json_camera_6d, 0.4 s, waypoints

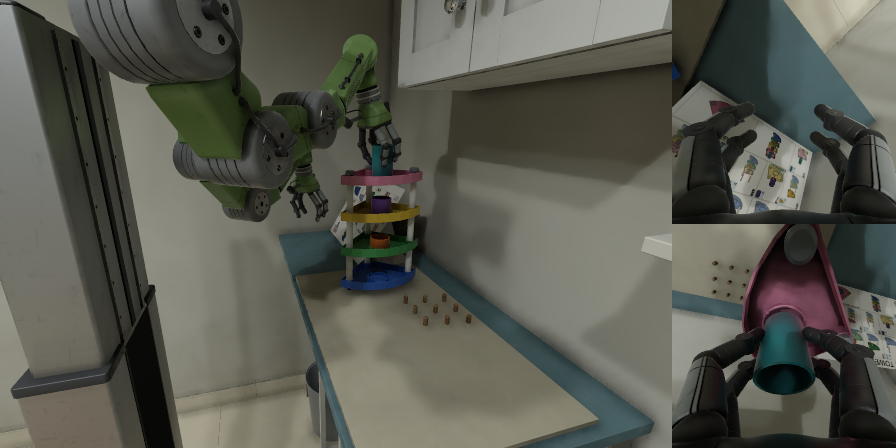R 124 -175 886, 27 86 43, -50 -25 83, 39, tips 19 -27 146, 18 28 146, -18 27 146, -18 -28 146. L -89 -35 1171, 12 88 45, -84 -16 53, 66, tips 18 41 147, 18 -41 147, -18 -41 147, -18 41 147. Base. Camera 478, 0 -96 -29
{"right": {"position": [0.124, -0.175, 0.886], "rotation": [-0.820, 0.440, -0.366, -0.504, -0.252, 0.826], "gripper": 0.039, "thumb": [0.019, -0.027, 0.146], "index": [0.018, 0.028, 0.146], "middle": [-0.018, 0.027, 0.146], "ring": [-0.018, -0.028, 0.146]}, "left": {"position": [-0.089, -0.035, 1.171], "rotation": [-0.536, 0.441, -0.720, -0.836, -0.157, 0.526], "gripper": 0.066, "thumb": [0.018, 0.041, 0.147], "index": [0.018, -0.041, 0.147], "middle": [-0.018, -0.041, 0.147], "ring": [-0.018, 0.041, 0.147]}, "base": [0.000, 0.000, 0.000]}

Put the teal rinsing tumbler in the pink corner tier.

{"right": {"position": [0.122, -0.170, 0.887], "rotation": [-0.827, 0.419, -0.376, -0.504, -0.254, 0.825], "gripper": 0.024, "thumb": [0.018, -0.012, 0.141], "index": [0.019, 0.005, 0.139], "middle": [-0.017, 0.006, 0.140], "ring": [-0.017, -0.006, 0.139]}, "left": {"position": [-0.089, -0.035, 1.171], "rotation": [-0.536, 0.441, -0.720, -0.836, -0.157, 0.526], "gripper": 0.066, "thumb": [0.019, 0.041, 0.147], "index": [0.018, -0.041, 0.147], "middle": [-0.018, -0.041, 0.147], "ring": [-0.018, 0.041, 0.147]}, "base": [0.000, 0.000, 0.000]}
